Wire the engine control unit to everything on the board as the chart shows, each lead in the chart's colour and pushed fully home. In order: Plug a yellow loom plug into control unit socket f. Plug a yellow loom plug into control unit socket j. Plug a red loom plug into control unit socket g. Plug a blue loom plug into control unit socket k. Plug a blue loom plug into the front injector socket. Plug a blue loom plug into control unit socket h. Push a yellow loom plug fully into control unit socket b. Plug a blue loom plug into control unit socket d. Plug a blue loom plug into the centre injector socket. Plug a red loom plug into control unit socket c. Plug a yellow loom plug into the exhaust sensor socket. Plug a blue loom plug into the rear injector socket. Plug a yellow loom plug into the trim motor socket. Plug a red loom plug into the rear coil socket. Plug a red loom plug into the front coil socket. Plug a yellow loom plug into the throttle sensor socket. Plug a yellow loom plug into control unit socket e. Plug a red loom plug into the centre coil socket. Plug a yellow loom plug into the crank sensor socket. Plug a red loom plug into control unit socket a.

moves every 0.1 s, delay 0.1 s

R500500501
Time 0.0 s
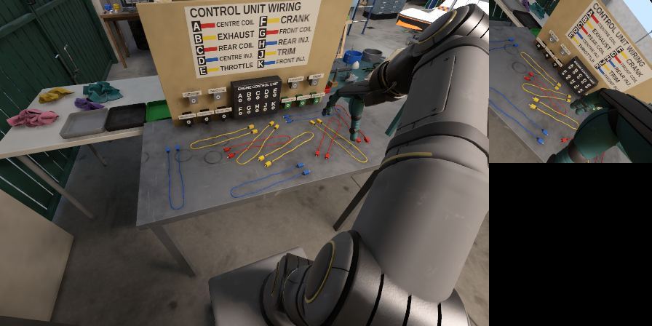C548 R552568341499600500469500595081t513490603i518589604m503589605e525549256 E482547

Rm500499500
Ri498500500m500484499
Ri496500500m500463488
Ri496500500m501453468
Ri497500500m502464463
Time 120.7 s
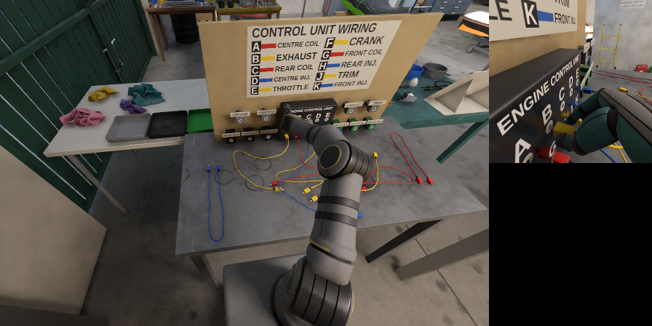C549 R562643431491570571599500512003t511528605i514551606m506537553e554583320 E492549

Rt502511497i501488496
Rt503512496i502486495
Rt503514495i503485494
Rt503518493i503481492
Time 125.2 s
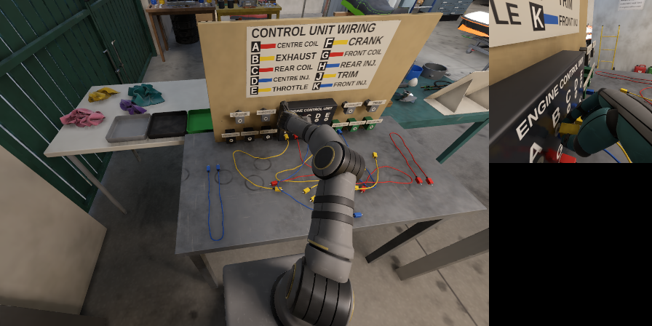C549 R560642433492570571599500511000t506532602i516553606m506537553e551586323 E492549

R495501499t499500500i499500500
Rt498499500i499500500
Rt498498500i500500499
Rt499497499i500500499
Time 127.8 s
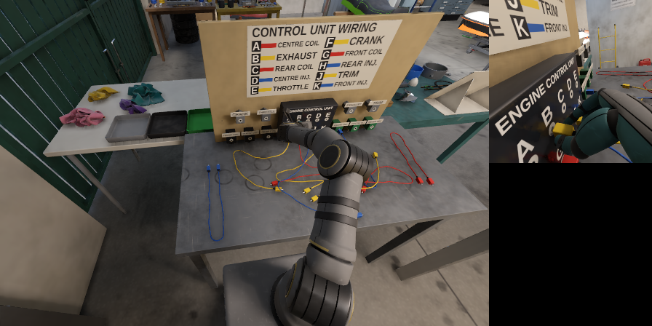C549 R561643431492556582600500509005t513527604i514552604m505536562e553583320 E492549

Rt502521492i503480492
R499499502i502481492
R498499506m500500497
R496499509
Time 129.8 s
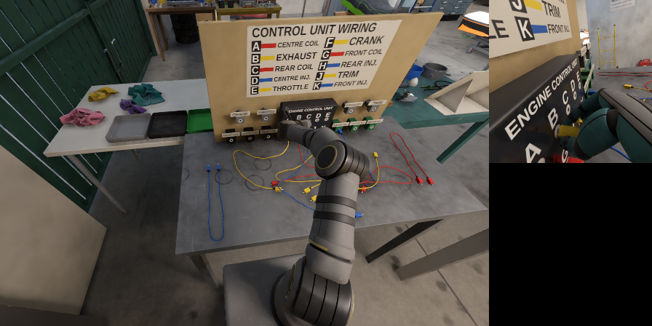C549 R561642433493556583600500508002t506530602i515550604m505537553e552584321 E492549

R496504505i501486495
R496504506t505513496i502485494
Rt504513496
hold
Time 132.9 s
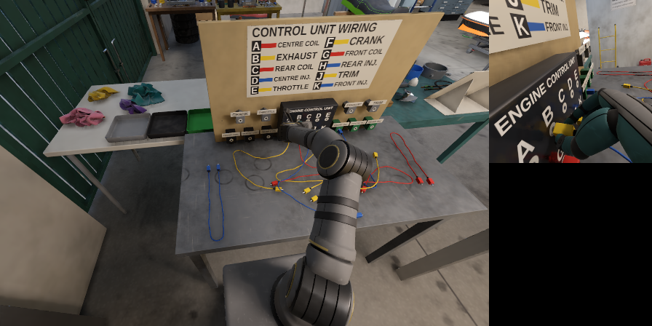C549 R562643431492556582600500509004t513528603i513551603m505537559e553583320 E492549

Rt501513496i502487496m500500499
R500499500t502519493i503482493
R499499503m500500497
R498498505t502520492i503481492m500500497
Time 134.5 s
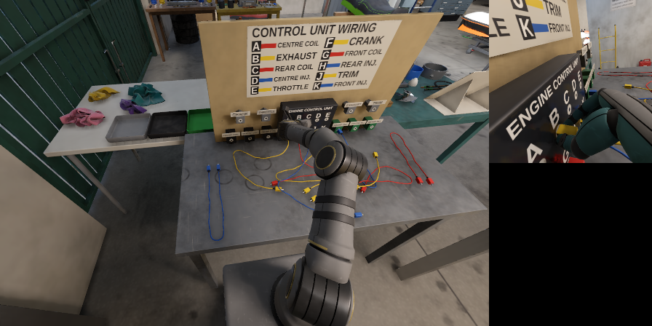C549 R561642434493556582600500509003t512528603i513550604m505538553e552585322 E492549

R499502505
R499501507
R499501509
hold
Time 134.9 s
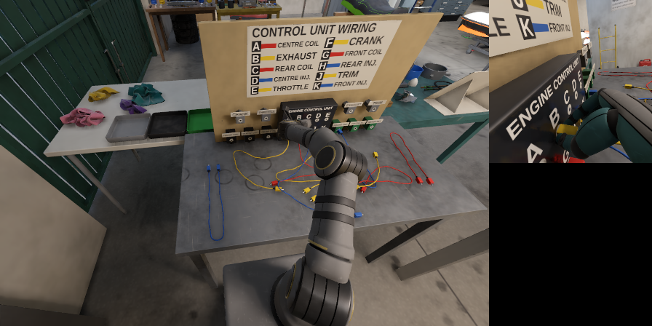C549 R561642434493557582600500509003t512528603i513550604m505538553e552585323 E492549

Rt503519493i503481492
R499502508
hold
hold
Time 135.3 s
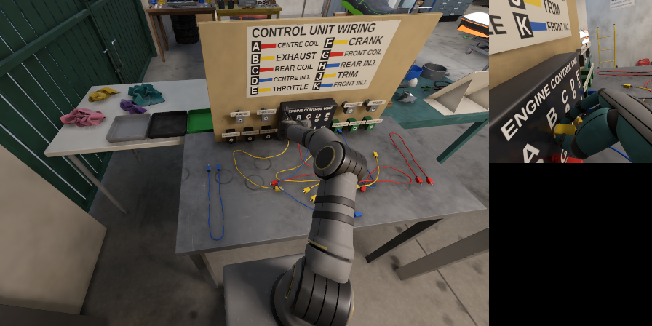C549 R562643434493557582600500508003t513527604i519548604m505538553e552586323 E492549

hold
R496499505
R497499500t503517494i496488494
R497499499t502506499i498496499
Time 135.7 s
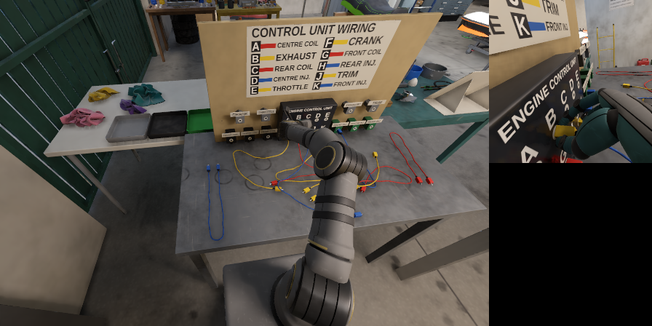C549 R562643434493557582600500508003t510526604i520546603m505538553e552586323 E492549

Rt501499500i501500500
Rt501498500i504499499
Rt501497500i502500499
Rt500497500i501501500
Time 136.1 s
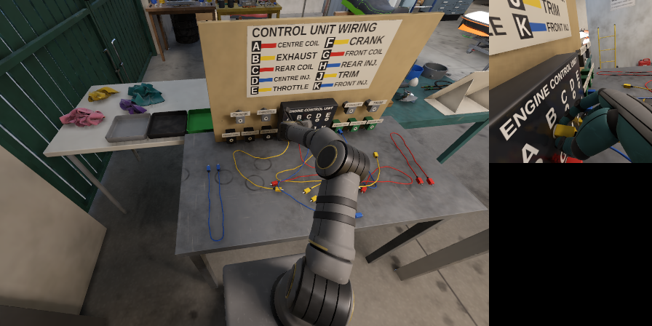C549 R562642433493557582600500509007t511524604i520549604m505538553e553584321 E492549

Rt501493500i500508501m500499503
Ri497512502m500500505
Rt501495500i494515501m500500505
Ri491514501m500500505
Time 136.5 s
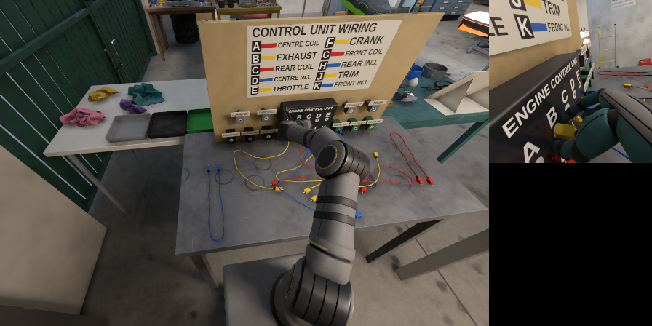C549 R561642433492556582600500509016t511518604i519557605m505537556e553584321 E492549

Rt501499500i495505500m500500504
Ri497498500m500499504
Ri500495500
hold
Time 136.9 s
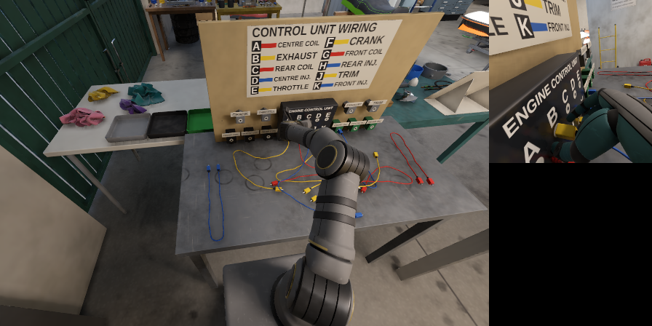C549 R561642433492556582600500509021t512517604i512564605m505537561e553584321 E492549

hold
hold
R501500498t501501501i500497500
R502500496t501504501i500495500
Rt500504500i500494500
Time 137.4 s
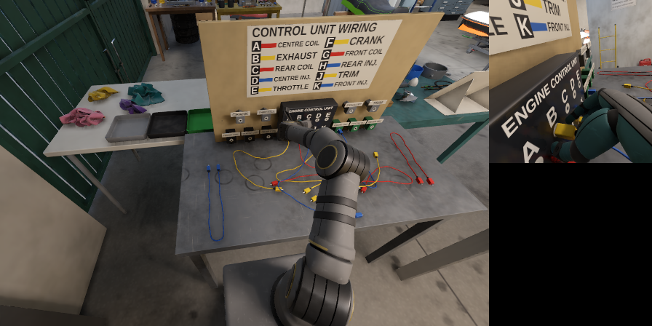C549 R561643432492557582600500509019t513517604i513560606m505536562e553584321 E492549

Rt500505500i500494500
Rt500505500i500494500
Ri500494500
Rt500505500i501494500
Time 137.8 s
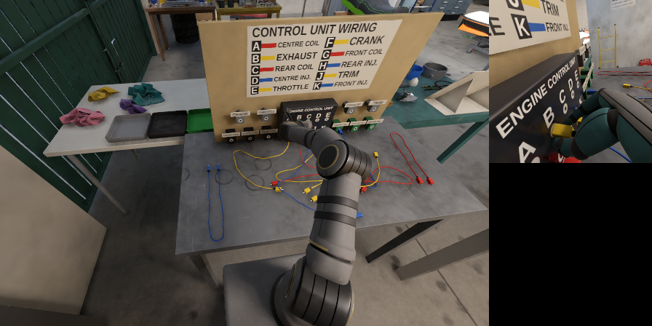C549 R562643432492557582600500509009t513523605i513553606m505536562e553583320 E492549

Rt500505500i501497500
Rt500501499i500497499
Rt501509497i502489496m500500499
Rt502518494i503480492m500500497
Rt503524490i505475488
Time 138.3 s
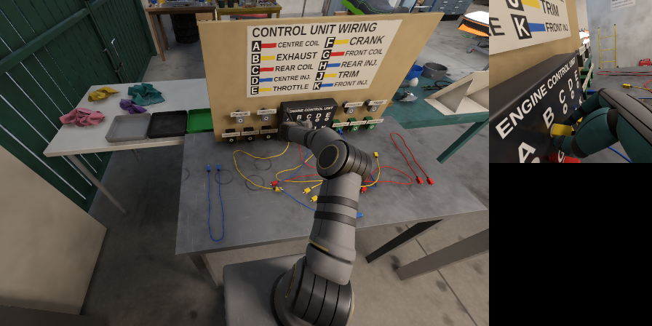C549 R562643432492557582600500509005t513526604i514550605m505536562e553583320 E492549

R498499502m500500497
R497499504m500500497
R497499506t502522491
R497499507m500500497
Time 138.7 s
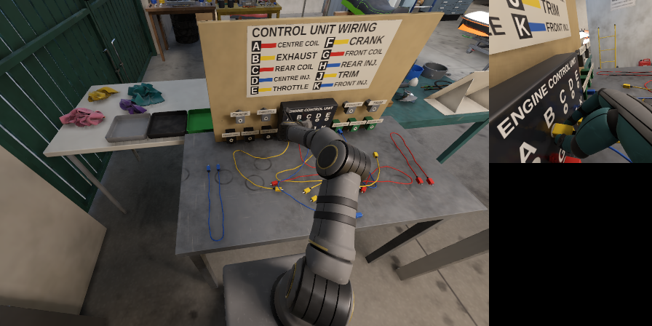C549 R562643432493557582600500509003t513527604i513549605m505537558e553584321 E492549

R497500508
hold
R497501507t505522492m500500498
hold
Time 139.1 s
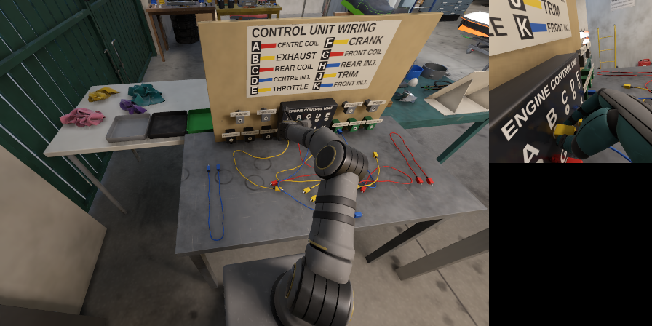C549 R561642434493557582600500509003t510528603i513549605m505537555e552585322 E492549

hold
R498501502t506521491m500501498
R498501499t505516494i503482492m500501499
R498501499t501506498i501494498m500500501
Rt499499500i499500500m500499501
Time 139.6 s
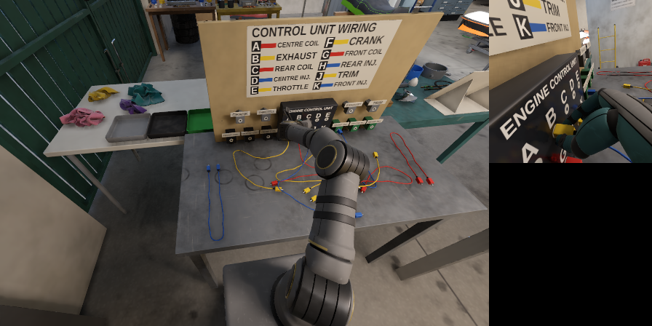C549 R561643432493557582600500509003t513528604i516550606m505538553e552584321 E492549

Rt498498500i496501499
R499500500t499497500i499500499
Rt499497500i499501499
Rt500494500i500505500m500500501
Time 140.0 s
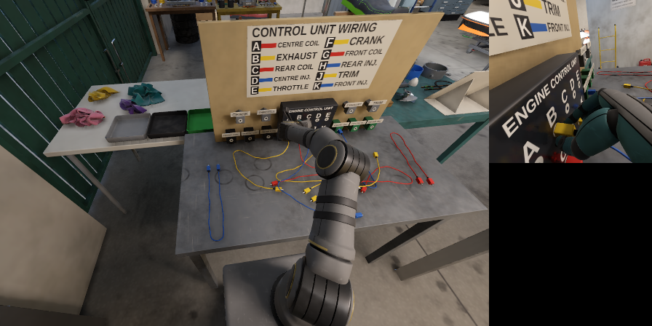C549 R561642432492556582600500509007t511526604i513553605m506537554e552584321 E492549

Rt501493501i499509500m500500504
Ri500509500m500500503
Ri500504500m500500505
Rt501498500m500500505
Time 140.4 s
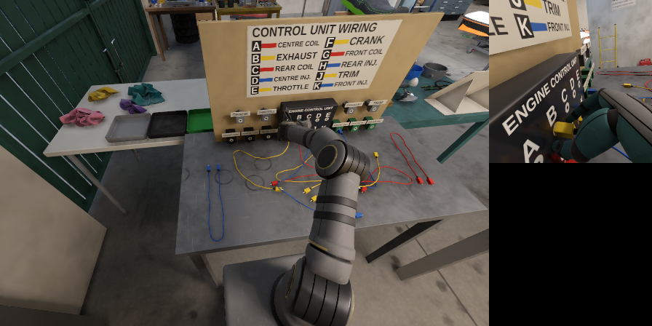C549 R561643432492557582600500509018t512519604i513562605m506536558e553584321 E492549

Ri500499500
hold
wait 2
R501492493
R500486484
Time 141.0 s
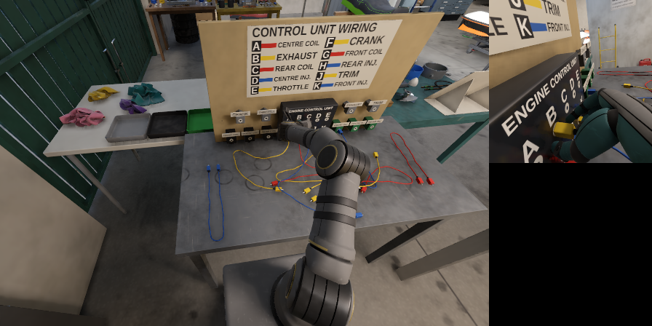C549 R561642432492557582600500509019t512518604i513562605m506536562e553583320 E492549

R490482473
R477486465
R462494465
R454504467e489484492
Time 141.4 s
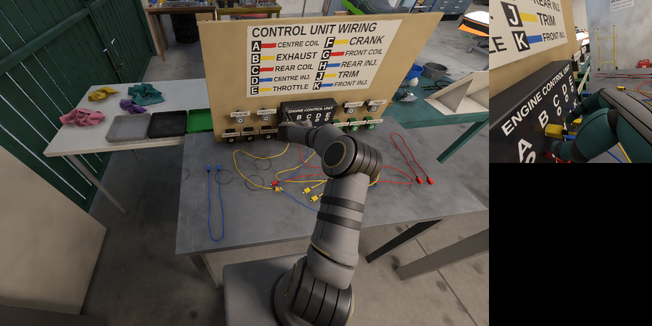C549 R558637424492556582600500509019t512518604i513562605m506536562e552575315 E492549

R449511472
R448515475
R447515475
R446515475
